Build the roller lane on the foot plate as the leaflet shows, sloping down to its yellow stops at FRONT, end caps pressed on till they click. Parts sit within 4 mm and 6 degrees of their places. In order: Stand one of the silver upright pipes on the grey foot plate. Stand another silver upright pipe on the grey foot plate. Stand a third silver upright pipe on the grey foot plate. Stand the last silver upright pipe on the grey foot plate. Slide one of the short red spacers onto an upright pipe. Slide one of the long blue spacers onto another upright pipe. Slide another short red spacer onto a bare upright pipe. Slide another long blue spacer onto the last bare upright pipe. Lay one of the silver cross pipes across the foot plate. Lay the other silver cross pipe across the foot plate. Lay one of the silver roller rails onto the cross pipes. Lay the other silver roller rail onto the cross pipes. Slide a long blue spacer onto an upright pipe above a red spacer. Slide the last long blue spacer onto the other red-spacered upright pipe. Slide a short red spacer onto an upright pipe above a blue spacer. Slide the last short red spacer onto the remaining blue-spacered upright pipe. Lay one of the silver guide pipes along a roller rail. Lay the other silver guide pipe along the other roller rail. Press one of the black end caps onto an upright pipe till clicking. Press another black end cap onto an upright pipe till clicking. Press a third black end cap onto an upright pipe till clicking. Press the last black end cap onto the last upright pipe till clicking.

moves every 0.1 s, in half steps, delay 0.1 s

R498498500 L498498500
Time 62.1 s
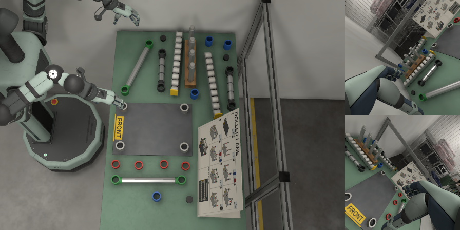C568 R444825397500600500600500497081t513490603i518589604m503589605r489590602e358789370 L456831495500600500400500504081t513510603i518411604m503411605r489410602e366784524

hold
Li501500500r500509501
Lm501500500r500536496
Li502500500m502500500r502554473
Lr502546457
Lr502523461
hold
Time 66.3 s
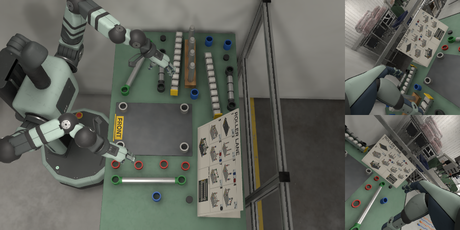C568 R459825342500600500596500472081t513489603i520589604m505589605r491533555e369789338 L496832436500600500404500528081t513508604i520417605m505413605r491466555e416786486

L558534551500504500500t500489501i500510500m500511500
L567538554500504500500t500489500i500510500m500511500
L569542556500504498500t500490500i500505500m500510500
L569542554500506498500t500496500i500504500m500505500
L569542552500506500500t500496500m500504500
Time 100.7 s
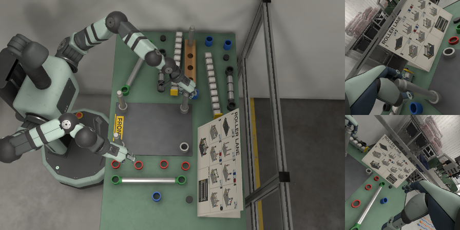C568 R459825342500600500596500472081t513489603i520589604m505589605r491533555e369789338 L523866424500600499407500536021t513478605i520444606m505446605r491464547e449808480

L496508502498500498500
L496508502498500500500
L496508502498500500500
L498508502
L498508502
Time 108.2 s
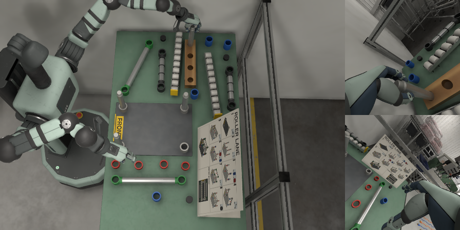C568 R459825342500600500596500472081t513489603i520589604m505589605r491533555e369789338 L532872515500600500401500484022t512479606i520445606m505444606r491466555e439818517

Lt501487496i499502498m500504497r500500498
Lt502481493i498504497m499506495
Lt502483494i499506498r500500497
L496490498t501483495i499510498m500511497
L496480498m500511497r500500498
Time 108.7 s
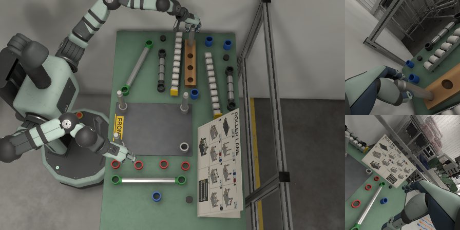C568 R459825342500600500596500472081t513489603i520589604m505589605r491533555e369789338 L532873515500600500401500484021t513477604i520444605m505443605r491466553e439818517

L498458496r500500498
L498432496
L494416485500504502500t501482494m500509496r500500498
L492416465500510500500
L489428439500514500500i498508497r500499498
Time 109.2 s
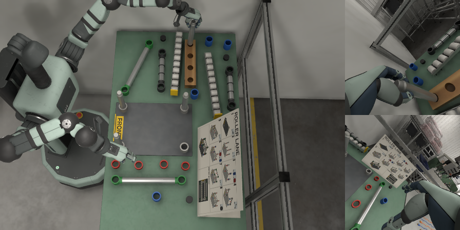C568 R459825343500600500596500472081t513489603i520589604m505589605r491533555e369789338 L532857513500600500401500486021t513478605i521445605m505445606r491466550e439811510

L486446419500516500500
L485462405500518500500
L484474399500518500500i499508498r500499498e503486473
L486480397500518500500
L486488397500518500500
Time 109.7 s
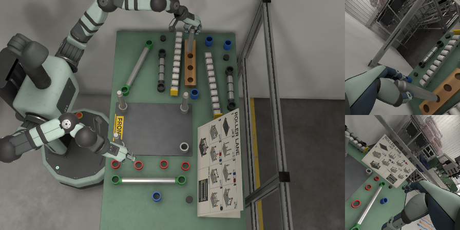C568 R459825342500600500596500472081t513489603i520589604m505589605r491533555e369789338 L529846489500600500400500502021t512478604i520445605m505444605r491465548e439805502

L486496399500516500500
L487504409500514500500
L490510431500510500500
L493516461500506500500
L494514483
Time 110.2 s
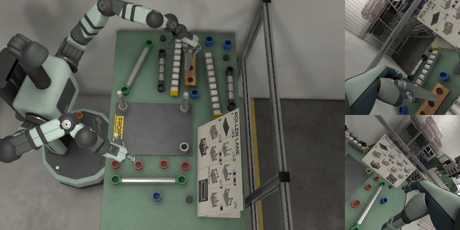C568 R459825342500600500596500472081t513489603i520589604m505589605r491533555e369789338 L527847466500600501401500515021t512478604i520445605m505444605r491464547e440803496

hold
hold
hold
hold
hold
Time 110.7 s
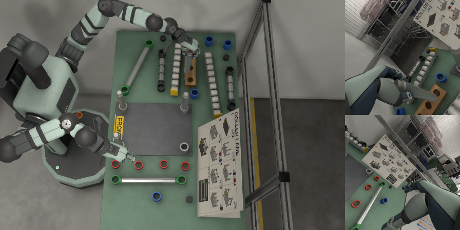C568 R459825342500600500596500472081t513489603i520589604m505589605r491533555e369789338 L526849465500600500401500515021t512478604i520445605m505444605r491464547e440804497

L498498500
L500500500
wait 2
L496498500
hold
B500500499
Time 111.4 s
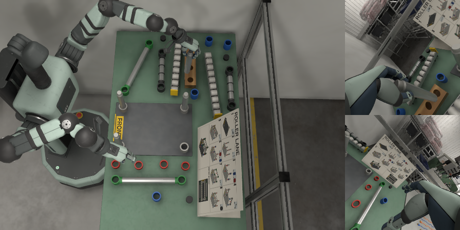C568 R459825342500600500596500472081t513489603i520589604m505589605r491533555e369789338 L527849465500600500401500515021t512478604i520445605m505444605r491464547e440804497

B500503492
B501509480
B503515465
B504520452
B504525442
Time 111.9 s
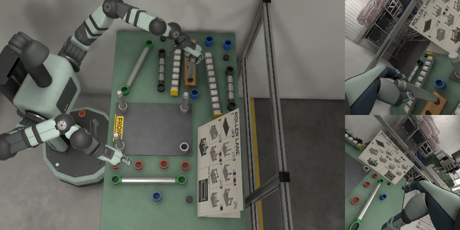C568 R452825338500600500593500463081t513489603i520589604m505589605r491533555e363789342 L532849454500600500403500525021t512478604i520445605m505444605r491464547e449804494

B505528435
B506529429
B506530427
B506530429
B505527435
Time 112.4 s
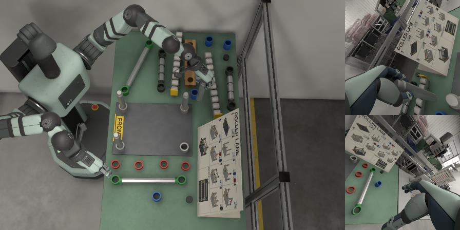C568 R435825331500600500580500440081t513489603i520589604m505589605r491533555e349789358 L541849422500600500413500549021t512478604i520445605m505444605r491464547e472804482

B504524442
B503520452
B503515464
B502509478
hold
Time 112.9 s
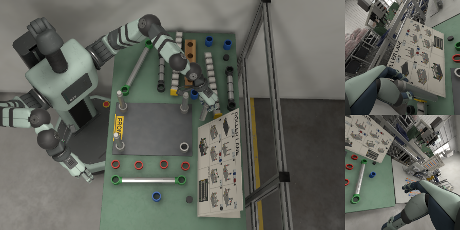C568 R423825329500600500569500428081t513489603i520589604m505589605r491533555e342789369 L543849401500600500422500563021t512478604i520445605m505444605r491464547e484804471

hold
hold
hold
hold
hold
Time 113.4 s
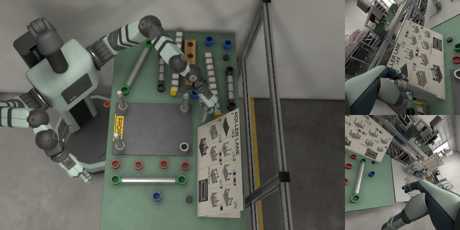C568 R422825329500600500569500428081t513489603i520589604m505589605r491533555e342789370 L543849401500600500422500563021t512478604i520445605m505444605r491464547e484804471

R509506505500498500500t500502501i500495501m500498500e507506487 L491502493500502500500
R517516510502494498500t500506501i500491501m500494500e511514471 L480504480500504500500
R530536515507486493500t500509501i500489501m500491500e506528451 L465508460500508500500t502483495i498509497m499510496r500499500
R540554515511478491500t500510501i500490500m500489500e505538441 L453514441500512500500
R546564517513472488500t500505500i500496500m500490500e505542441 L441520430498516498500
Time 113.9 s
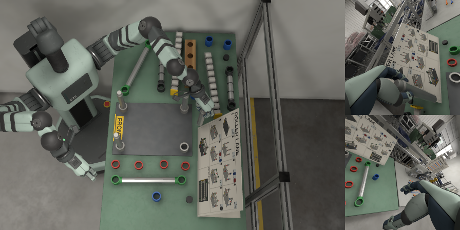C568 R429833332503600504576500435069t513498605i520577606m505581605r491533555e343794361 L536851393500600500426500567021t513478604i520445605m505444605r491464547e483804468

R551570520515468488500t500505500i500496500m500495500e507544443 L439524427498518500500
R551572524515468488500t500504500m500496500 L444528434498516500500
R551574524515468490500t500505500 L453530443500514500500
R553576522517466490500t500517500i500492500m500491499r500501498 L467528464500510500500
R555576522519466492500t500502500i501500500m500499500r500501500 L484522482498506500500
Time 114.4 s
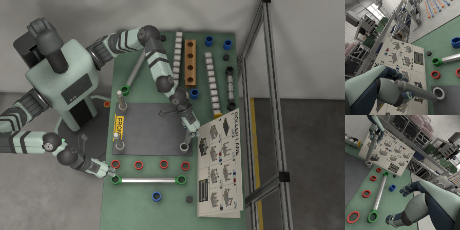C568 R444853337509597521592500461053t513507605i520572606m505573605r491534555e348806347 L524859376500600500436500577021t513478604i520445605m505445605r491464547e483805460

R555576522519468494500i500501500m500501500r500500501 L494512497
R555576522517468494500
R553576522517468494500 L498498504
R551576522518468496500t500498500
R549576522520468498500
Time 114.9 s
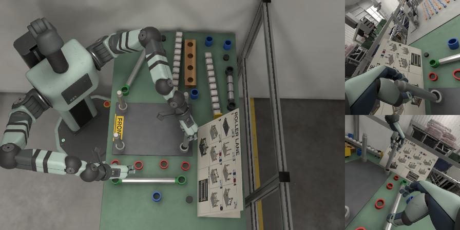C568 R459874344503592539600500491055t513506605i520573606m505573605r491534556e363819338 L523861375500600499437501577021t513478604i520445605m505445605r491464547e483806460

R549578524520468498500
R545578521516470498500 Lt500483495
R540572515514476500500
R527552511510486501500
R513534507504494500500
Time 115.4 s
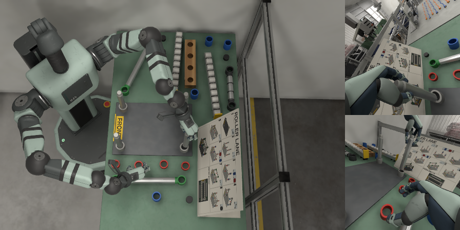C568 R470893349492585552599500515056t513505605i520573606m505573605r491534556e382834338 L523861375500600499437501577021t512478604i520445605m505445605r491464547e483806460

R502514504
hold
R498498500
hold
hold
L496500498
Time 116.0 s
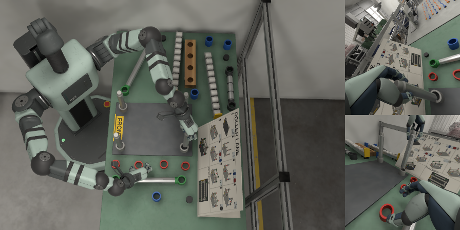C568 R471895349492585552599500516056t513505605i520573606m505573605r491534556e383835338 L523861375500600499437501577021t512478604i520445605m505445605r491464547e483806460

L493502495
L493502493
L493502495
L496502496
L496504498
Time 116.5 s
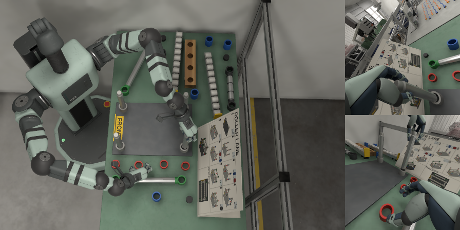C568 R471895349492585552599500516056t513505605i520573606m505573605r491534556e383835338 L522862374500600499437501577021t512478604i520445605m505445605r491464547e483806458

L496506500
L496510502
L498510502
L498510502
L498510502500500498500
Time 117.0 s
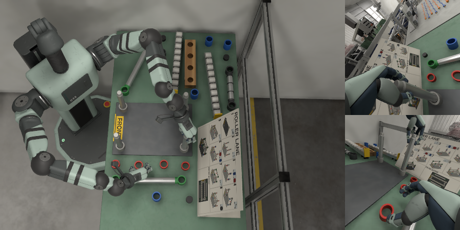C568 R471895349492585552599500516056t513505605i520573606m505573605r491534556e383835338 L522865373500600499437501577021t512478604i520445605m505445605r491464547e484807458

L496508502
L496508504
L496508504498502498500
L498510504
L498510504
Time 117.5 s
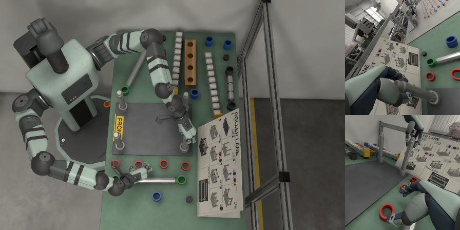C568 R471895349492585552599500516056t513505605i520573606m505573605r491534556e383835338 L522868374501600498437502578021t512478604i520445605m505445605r491464547e485808460

L496510502
L496510500
L498510500
L498508500
L498508502
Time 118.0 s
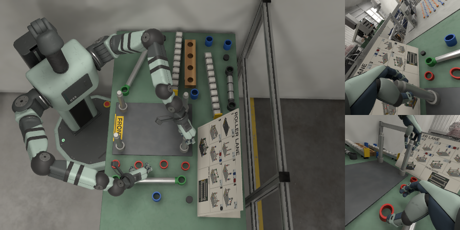C568 R471895349492585552599500516056t513505605i520573606m505573605r491534556e383835338 L522871374501600498437502578021t512478604i520445605m505445605r491464547e486809460

L498508502
hold
hold
R498504502
R496510504
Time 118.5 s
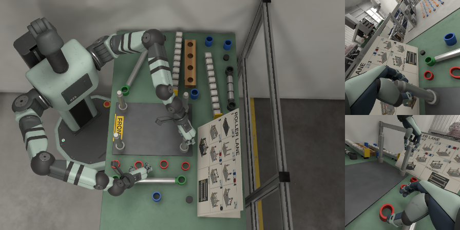C568 R471895349492585552599500516056t513505605i520573606m505573605r491534556e383835338 L522872374501600498437502578020t512478604i520445605m505445605r491464547e486810460

R495520507
R493528509
R493538513
R494542517
R494540519
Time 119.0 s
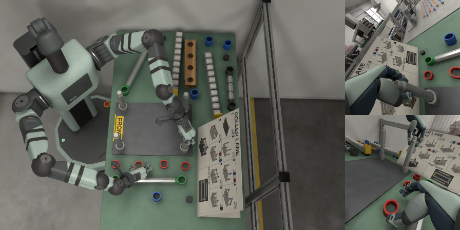C568 R470904352492585552599500516056t513505605i520573606m505573605r491534556e383839337 L522872374501600498437502578020t512478604i520445605m505445605r491464547e486810460

R494534517
R495522513
R497512506
R498504504
hold
